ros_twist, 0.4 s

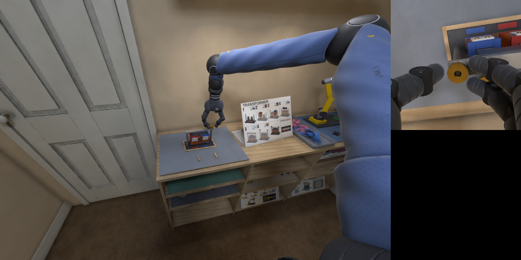R 798 -275 164, 0 0 -100, 21 98 0, 29, tips 0 -26 177, 15 25 178, -15 25 178. Camera 142 -24 630, 79 -17 -59, -21 -98 0

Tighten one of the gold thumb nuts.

twist: {linear: {x: 0.008, y: -0.002, z: 0.001}, angular: {x: 0.00, y: 0.00, z: 1.85}}
gripper: {position: 0.030}
thumb: {thumb_x: 0.000, thumb_y: 0.000, thumb_z: 0.000}
index: {index_x: 0.000, index_y: 0.000, index_z: 0.000}
middle: {middle_x: 0.000, middle_y: 0.000, middle_z: 0.000}
